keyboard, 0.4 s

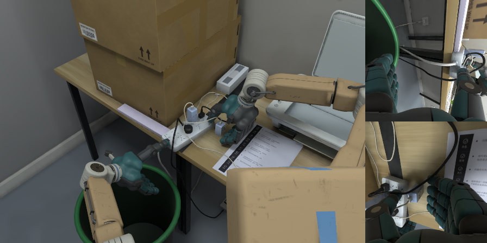R 163 843 824, -23 96 18, 74 29 -60, 65, tips 0 -78 180, 43 13 184, 14 13 184, -14 13 184, -43 13 184. L -112 924 725, 64 51 57, 38 -86 35, 156, tips 0 96 180, 43 -93 183, 14 -93 183, -14 -93 183, -43 -93 183. Camera 1632, -1 69 72, 100 1 0

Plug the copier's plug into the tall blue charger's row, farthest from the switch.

R> d1 f3 s1 x1
